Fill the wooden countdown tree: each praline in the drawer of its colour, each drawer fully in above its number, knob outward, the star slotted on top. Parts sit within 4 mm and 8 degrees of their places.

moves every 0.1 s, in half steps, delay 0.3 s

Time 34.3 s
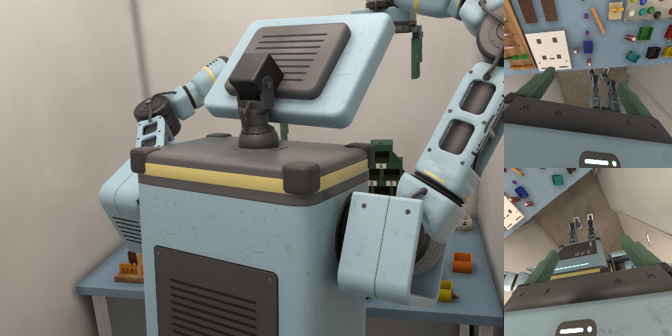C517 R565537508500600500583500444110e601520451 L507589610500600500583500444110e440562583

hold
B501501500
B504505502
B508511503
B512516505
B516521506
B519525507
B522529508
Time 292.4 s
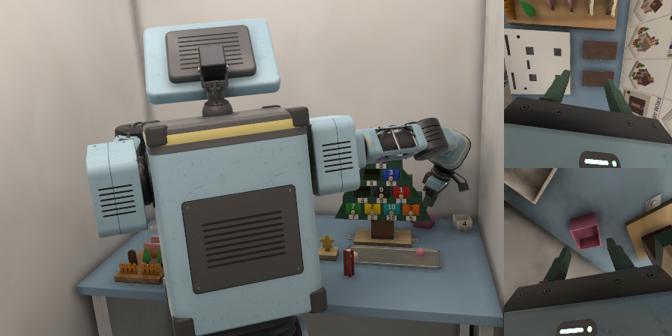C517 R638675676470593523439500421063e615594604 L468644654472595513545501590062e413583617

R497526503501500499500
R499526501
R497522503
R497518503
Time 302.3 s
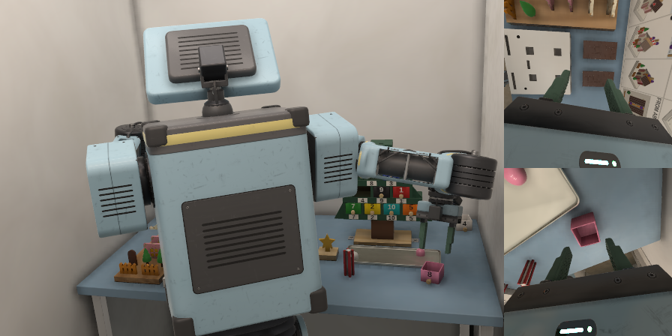C517 R618668589480595476578500437060e617597529 L468644654472595513545501590062e413583617

R531480534511530488500
R531482534510528487495e502508504
R528482535510528487500
R528480535510528487495
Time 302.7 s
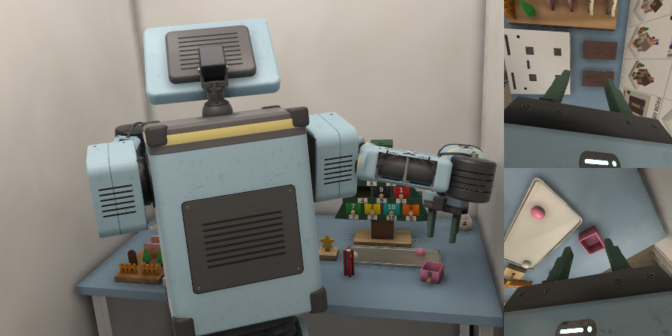C517 R625664597484598487562500421055e616598529 L468644654472595513545501590062e413583617

R529482533508528486500
R531484532507530484495
R534484534507530484500e508502518
R539484543505528486495
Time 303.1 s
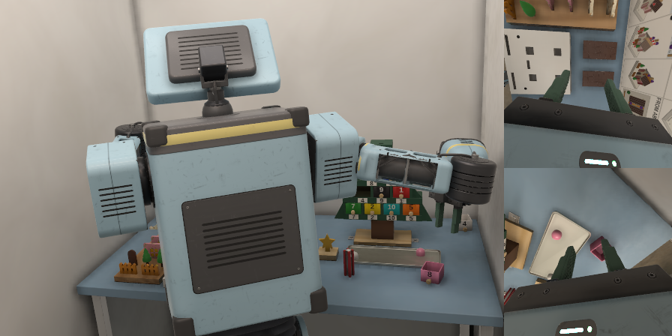C517 R631660604493600496544500410046e617599531 L468644654472595513545501590062e413583617

R543490551504528487500
R544494558502530486495e517498555
R544492561502530486500
R543490562502530486495
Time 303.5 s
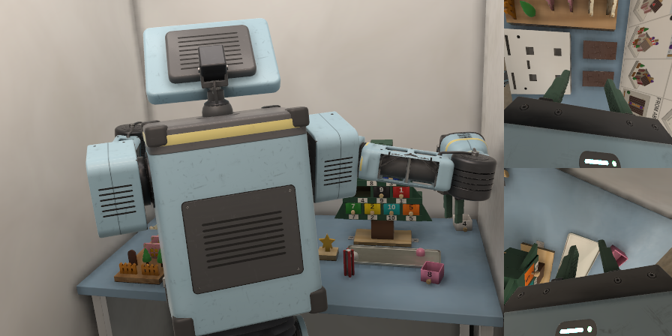C517 R640657613503600500523500403036e620598538 L468644654472595513545501590062e413583617

R543492565502530486500
R543498568501528487494e512492575
R542510572500520489500
R538522574500512492500
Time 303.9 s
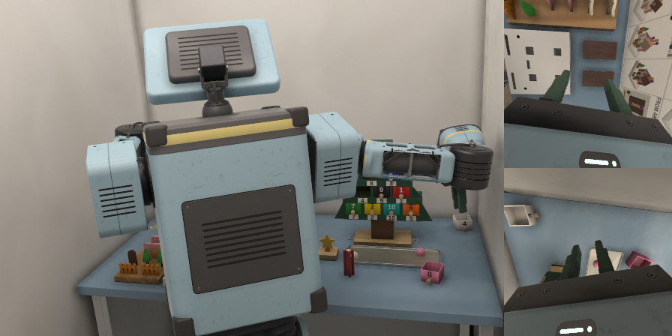C517 R649655626513599500500500400026e624597551 L468644654472595513545501590062e413583617

R533534575498508493500
R530538576500506494500
R529544574500504494500
R529550566500502494500
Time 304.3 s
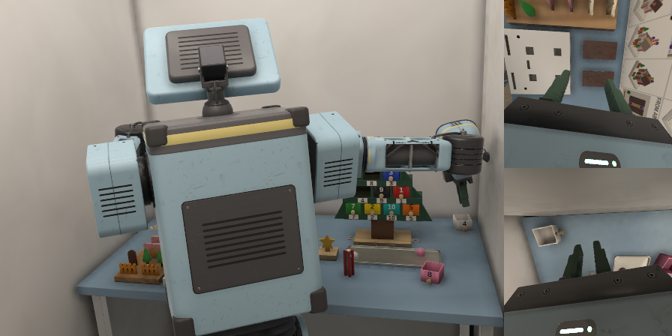C517 R658660642519598497488499401020e625594571 L468644654472595513545501590062e413583617

R523550549501500496500
R516546532501500496500
R511540521
R508532515
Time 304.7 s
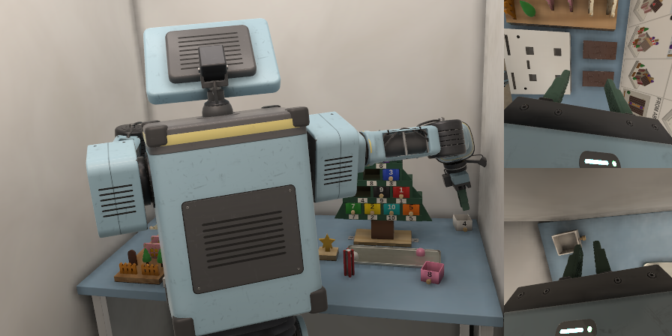C517 R664670656522597496486499401020e621591592 L468644654472595513545501590062e413583617

R503518508501500499500
hold
hold
hold
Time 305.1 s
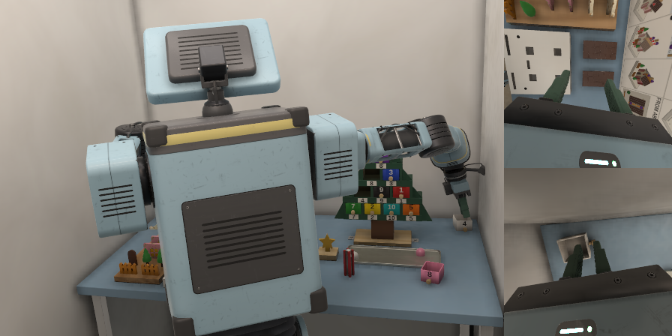C517 R665676659524597496486500401020e617592600 L468644654472595513545501590062e413583617

R501510501
R501522501
R501526501
R501524501
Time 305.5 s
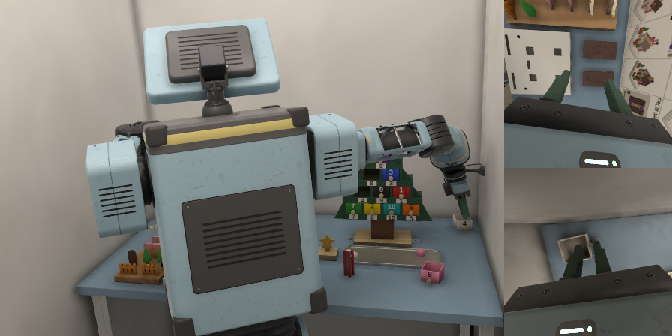C517 R665677659524597497485500401020e617592600 L468644654472595513545501590062e413583617

R500522500
R499520501
hold
R500504500
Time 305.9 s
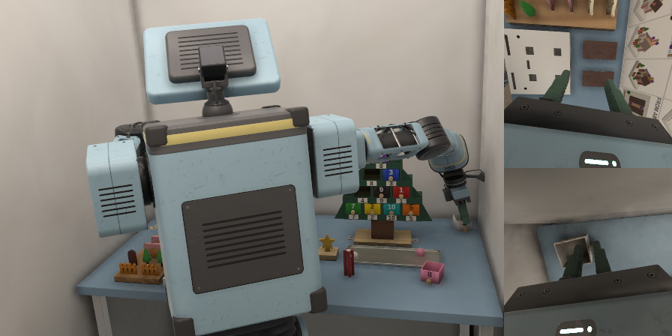C517 R666682659524597496486500401020e616594603 L468644654472595513545501590062e413583617

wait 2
R500500500500500500495
hold
R500500500500500500495
R500500500500500500495
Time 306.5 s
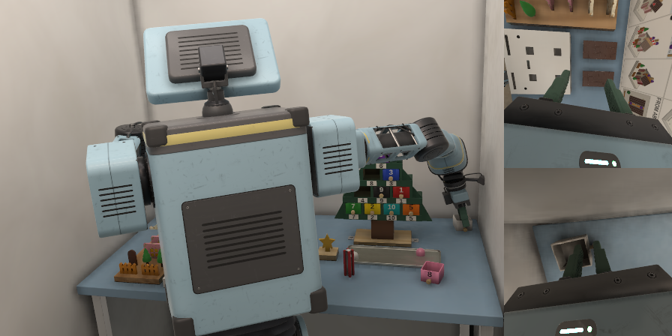C517 R666684660524597496486500401020e615595604 L468644654472595513545501590062e413583617

hold
R500500500500500500497
hold
R500500500500500500497
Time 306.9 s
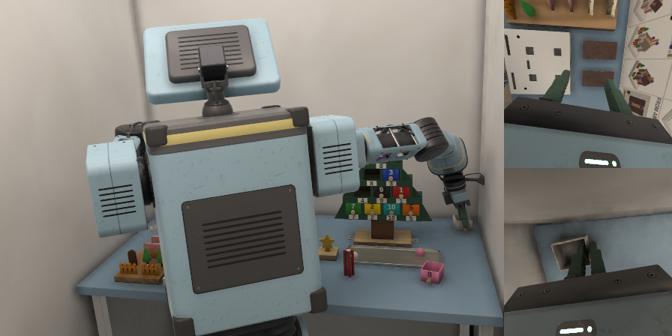C517 R666684660524597496486500401010e615595604 L468644654472595513545501590062e413583617

hold
hold
R500482500
R499464499
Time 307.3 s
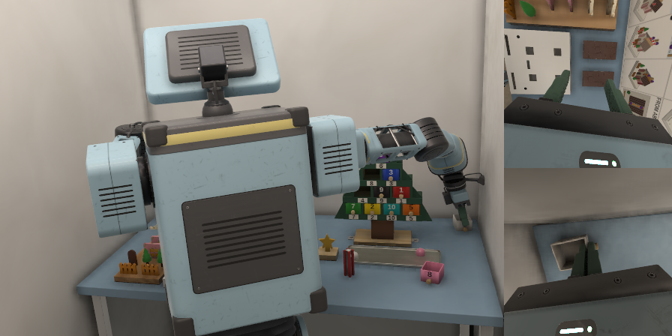C517 R666684660524597496486500401002e615595604 L468644654472595513545501590062e413583617

R497452494499500501504
R494444486
R489438473500500503500
R482440458
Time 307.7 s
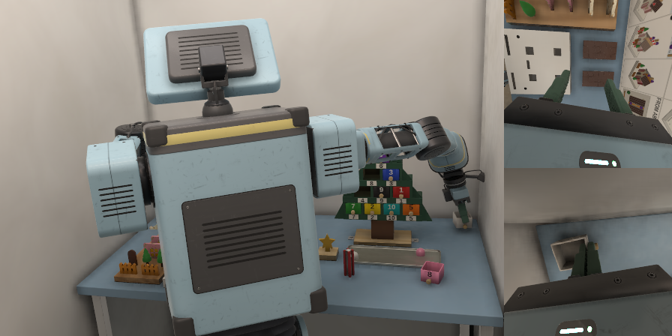C517 R665679659524597496486500401002e617592600 L468644654472595513545501590062e413583617

R474446446500498503500
R469456443500498503500
R468466437499500504500
R470472433499500504500
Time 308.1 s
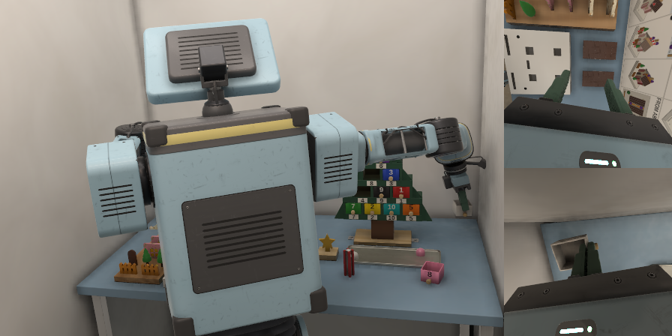C517 R662666653523597497486500401002e623591583 L468644654472595513545501590062e413583617

R470476430499502504500
R465478429
R458484433500504503500
R452490438500508500500
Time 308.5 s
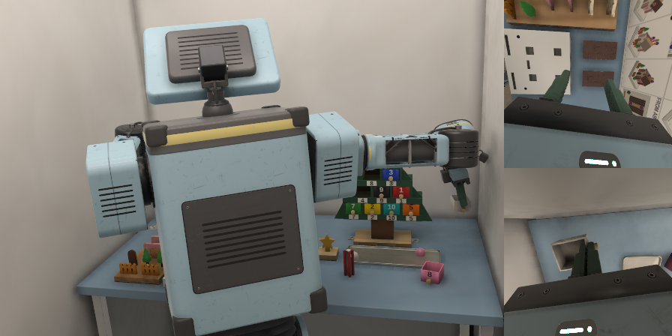C517 R656658639521598497487500401002e625593564 L468644654472595513545501590062e413583617

R445496442499512499500
R440498447497514497500e491502451
R446500452497512497500
R455502457499512499500
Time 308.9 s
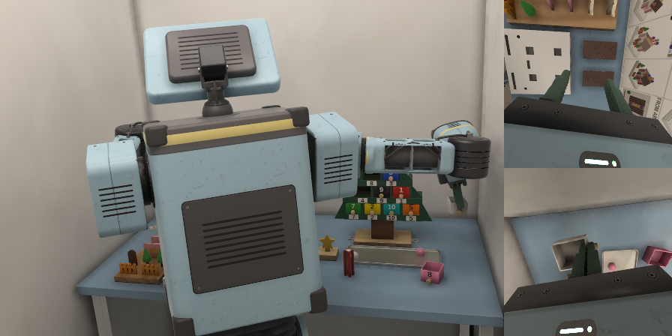C517 R646655625521598497482500402002e624593549 L468644654472595513545501590062e413583617

R464502463499510499500
R474500472499506499500
R485500483
hold
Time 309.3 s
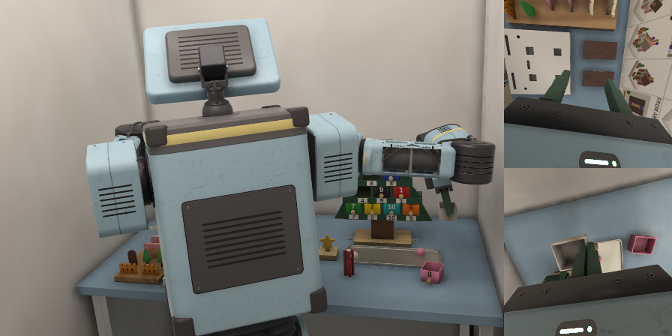C517 R635655615522597494473500404002e622593541 L468644654472595513545501590062e413583617

hold
hold
R500500503e499508501
R499500507 L497500500 B500500498
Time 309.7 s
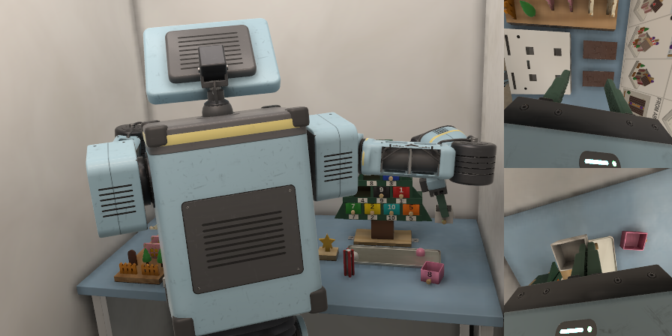C517 R633655612523597493471499404002e621593540 L468644654472595513545501590062e413583617

R498500511 L493500499500498500500 B500501495
R496500516501498499500 L491496497500496500500 B501502492
R493500519500496500500 L489500498500496500500 B501502490
R492500526500494500500 L486502498500496500500 B501502488
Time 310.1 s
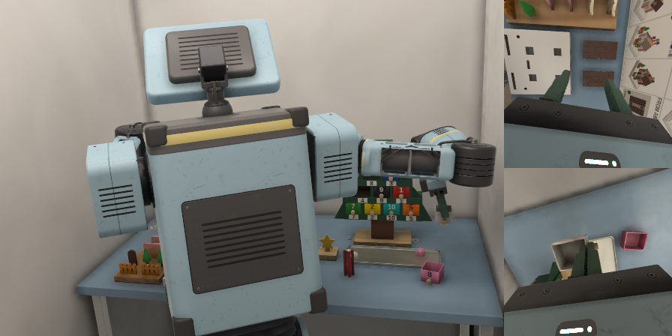C517 R633655613523597492471499404002e621594540 L468644654472595513545501589062e413583618

R494500530500494500500 L486502498500494500500 B501503486
R491500533500494500500 L484500496500494500500 B501503484
R488500536500492500500e508504532 L480500495500492500500 B501503482
R490500540500492500500 L479500496500492500500 B501504480
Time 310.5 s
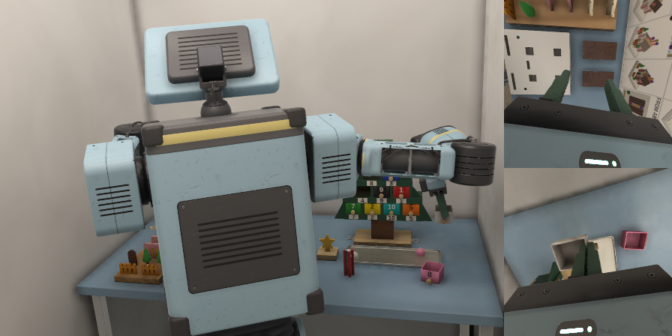C517 R633655613523597493471500404002e621593540 L468644654472595513545501590062e412583620

R490500543500492500500 L480500495500492500500 B501504479
R489500544500492500500 L476500494500492500500 B501504478
R487498546501490499500 L474500495500490500500 B502504477
R486498547501490499500 L476500496500490500500 B502505476
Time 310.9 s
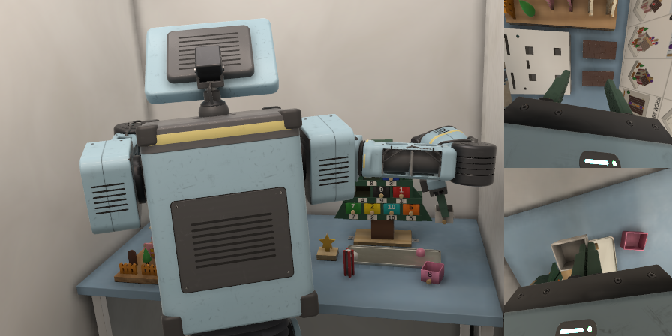C517 R633655612523597492471499404002e621593540 L469644654472595513545500589062e411583624

R487500548500492500500 L477500495499492501500 B501505476
R487500548500492500500e507502545 L476500494499492501500 B501504476
R487500546501490501500 L476500494500490500500 B502504477
R489500544501490501500 L477500495500490500500 B502504478
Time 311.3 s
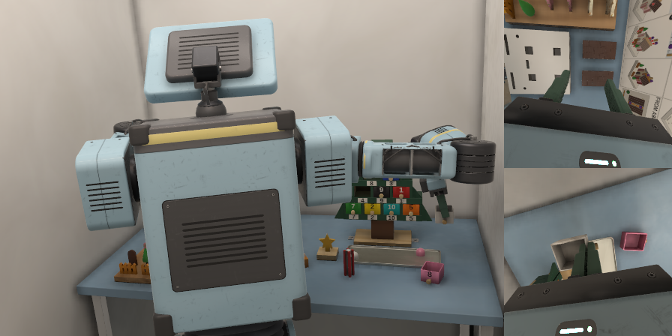C517 R633655612523597492470500404002e621591539 L469644654472595513545501589062e410583629

R489500544500492500500 L477500498500492500500 B501504478
R488500541500492500500 L479500496500492500500 B501504479
R490500537500492500500 L480500495500492500500 B501504481
R493500534500494500500 L481500496500494500500 B501503483
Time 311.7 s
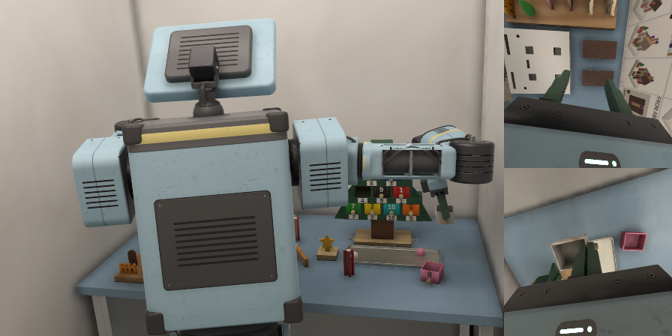C517 R633655612523597493470500404002e620591539 L469644654472595513545501589062e409583633

R492500531500494500500 L484500496500494500500 B501503484
R494500527500494500500 L487500496500494500500 B501503486
R495500523500496500500 L489500498500496500500 B501502488
R495500520500496500500 L490500499 B501502491
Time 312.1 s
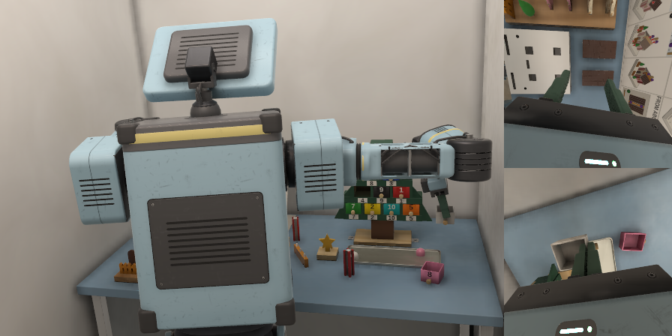C517 R633655611523597492470500405002e619590539 L469644654472595514545501589062e409583637

R498500514 L493500499500498500500 B500501493
R497500509 B500501496
R497500506 L496500499500498500500
R495500514500498500500 L492500500500496500500 B500500499
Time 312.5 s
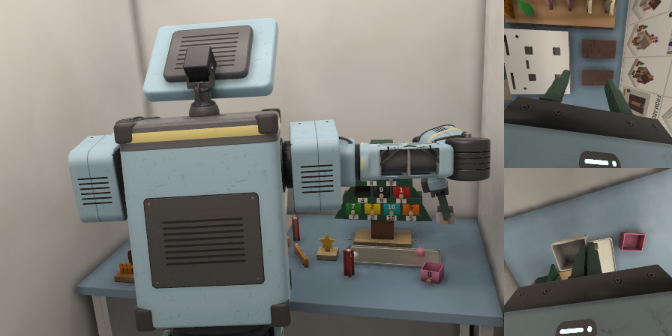C517 R633655611523597492470499405002e618590539 L469644654472595514546501589062e408583640

R495500517500496500500 L489500500 B500500498
R496500516 L492500500 B500500496
R496500513501498499500 L493500499500498500500 B500500494
R493498516500496500500 L490500499500496500500 B500500492
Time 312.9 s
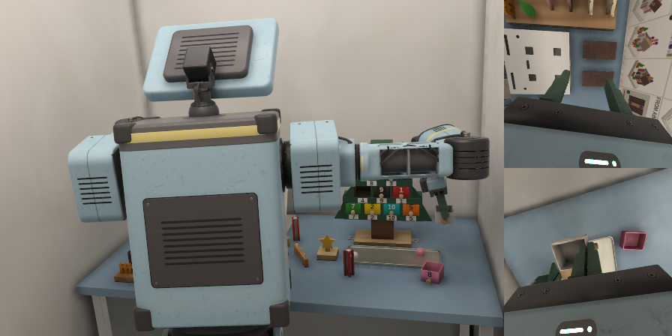C517 R632655613523597492471499404002e618590540 L468644654472595513544501590062e407583640

R491500521500496500500 L487500499500496500500 B500500490
R489500526500496500500 L483500500500496500500 B500500489
R490500529500494500500 L483500500500494500500 B499501488
R488498533500494500500 L482500499500494500500 B499501486
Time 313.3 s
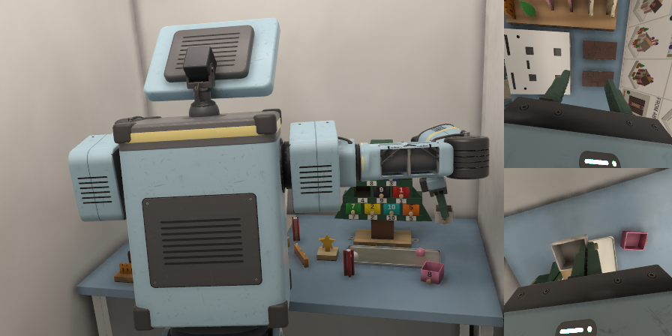C517 R633655613523597493471500404002e618589540 L468644654472595513545500590062e407583641

R485498536500494500500 L477500498500494500500 B500501484
R484500537500494500500 L476500499500494500500 B500500483
R486502541500492500500 L475500501499492501500 B500500482
R484500543500492500500 L473500499499492501500 B499500481
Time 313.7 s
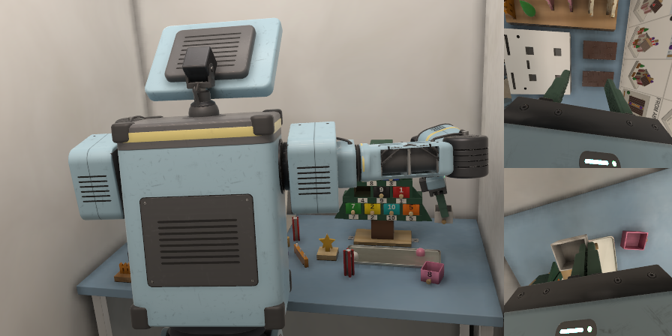C517 R632655613523597493471499404002e618589541 L468644654472595514544500590062e407583644

R482500546500492500500e497490544 L472500498500492500500 B499501480
R480500547501492499500 L469500498500492500500 B499501479
R479498552501490499500 L470500499500492500500 B500501478
R479504552500490500500 L467504500500490500500 B500501477
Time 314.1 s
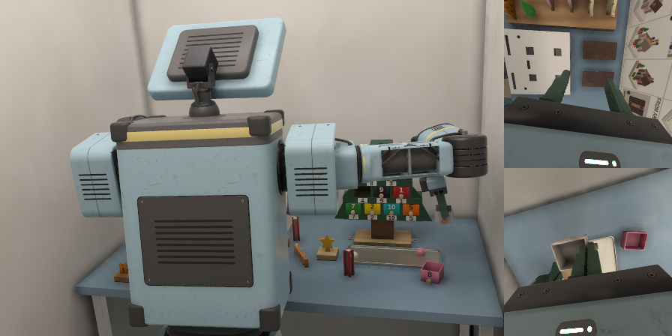C517 R632655613523597492471499404002e617588541 L468644654472595513544501590062e407583647

R482500554500490500500 L469500501500490500500 B500501477
R479498554500490500500 L467498500500490500500 B499500476
R478498556501490501500 L466500498500490500500 B499500476
R479500554501490501500 L465500497500490500500 B499501475
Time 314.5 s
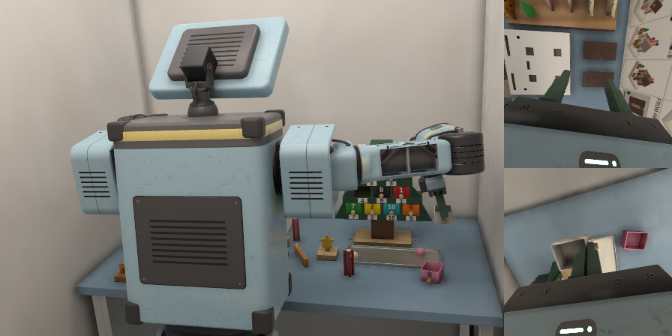C517 R632655613523597493472499404002e615587541 L468644654472595513544501590062e407583651

R479500554500490500500 L466500498500490500500 B500501475
R478500556500490500500e492492553 L465500500500490500500 B500501475
R478500556501490499500 L466500498499490501500 B499501476
R479500554501490499500 L467500500499490501500 B499501476
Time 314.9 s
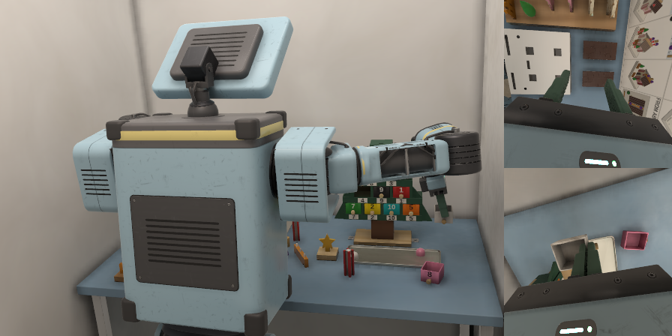C517 R632655613523597493472499404002e613587541 L468644654472595513544500590062e407583655

R479496554500492500500 L469498498500490500500 B499500476
R479500552500492500500 L469500498500490500500 B500500477
R480502550500490500500 L467502500500492500500 B500501478
R482500551500490500500 L469500501500492500500 B500501478
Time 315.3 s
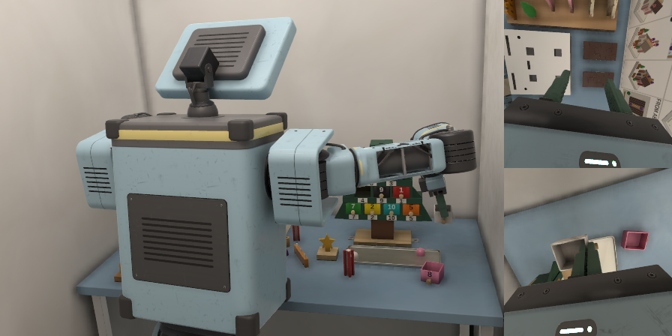C517 R632655613523597493471500404002e610586542 L468644654472595513544501590062e408584659

R480498550500492500500 L470500499500492500500 B499501479
R482500546500492500500 L472500498500492500500 B499501480
R484500540500492500500 L474500498500492500500 B499500481
R486500539501492499500 L476500499500492500500 B500500482
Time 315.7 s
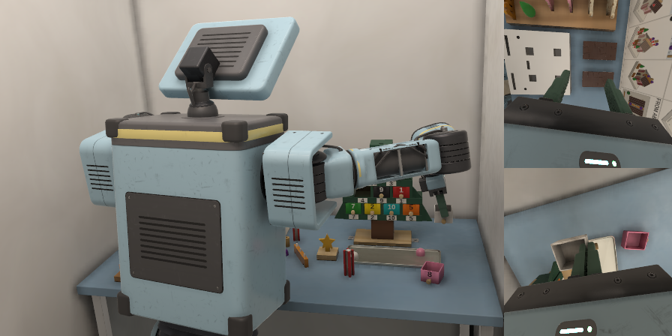C517 R632655613523597493471499404002e607586543 L468644654472595513544501590062e409584663

R487500537501494499500 L479500499500494500500 B500500483
R487500534500494500500 L479500499500494500500 B500501485
R487498532500494500500 L480500501500494500500 B499501487
R488500527500496500500 L482500499500494500500 B499501488
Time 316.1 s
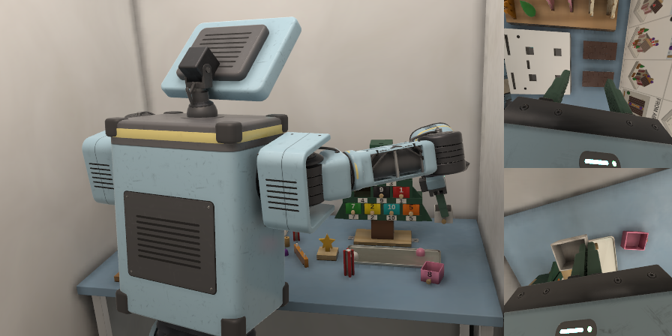C517 R633655613523597493471500404002e604587542 L468644654472595513544501590062e409584666

R491500524500496500500 L486500498 B500500489
R493500519 L490500499499498501500 B500500491
R496500516500498500500 L493500502499498501500 B500500493
R495500511500498500500 L492500500500498500500 B500500495
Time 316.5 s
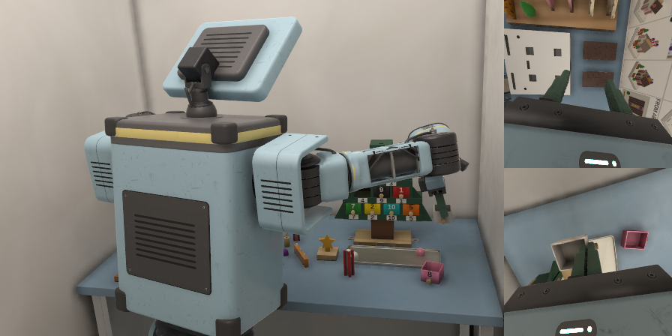C517 R632655613523597493471500404002e602587543 L468644654472595513544500590062e410584668

R496500507 B500500496
R499500504500498500500 L497500500500498500500
hold
hold
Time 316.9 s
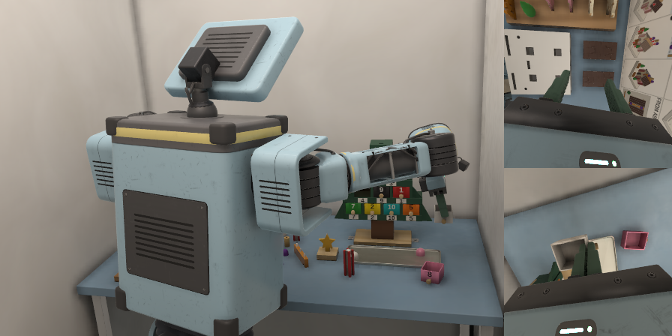C517 R632655613523597493471500404002e601587543 L468644654472595513545501589062e410584668

hold
hold
R487504493500502500500
R473508485500506500500
R464512480500508500500
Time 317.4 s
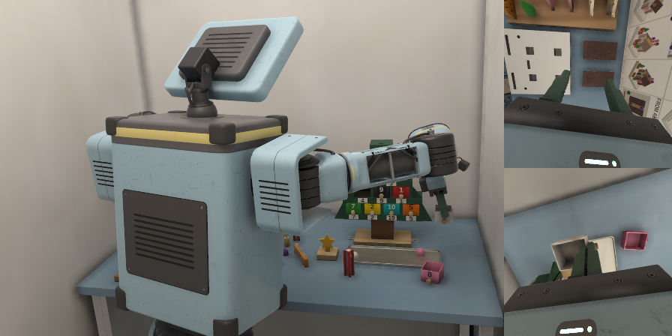C517 R632655613523597493471500404002e601588543 L468644654472595513544501590062e410584668

R457514476500510500500
R445520470500510500500
R437524465500512500500
R428526460499514501500
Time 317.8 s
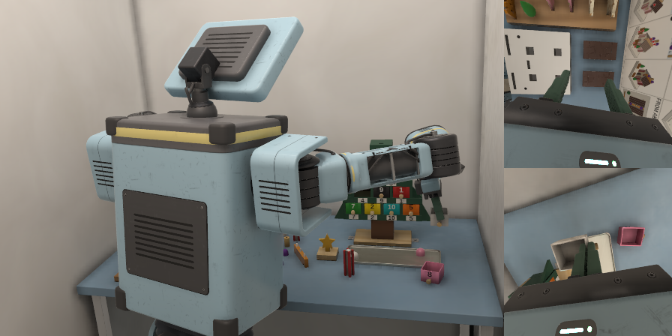C517 R626657610523597492467500406002e602588539 L468644654472595513544501590062e410584668

R422528454499516501500
R422528454500516500500
R422528457501516501500
R428526460500516503500
